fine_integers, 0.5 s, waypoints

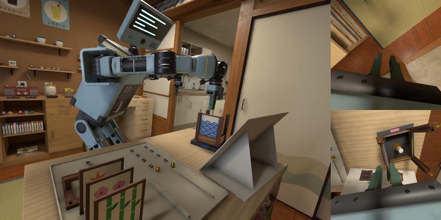R 633 -128 236, 0 0 -100, 45 89 0, 20. L 380 434 239, 0 0 -100, -1 100 0, 20. Base. Camera 511 -973 360, -15 97 -19, 98 17 9
63275,-12760,23574,7288,30528,67,1985,38009,43385,23941,-120,31415,41,1985,0,0,0

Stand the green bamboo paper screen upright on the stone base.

63301,-12818,24592,7288,30530,44,1985,38025,43384,23922,-119,31419,41,1985,47,50,37
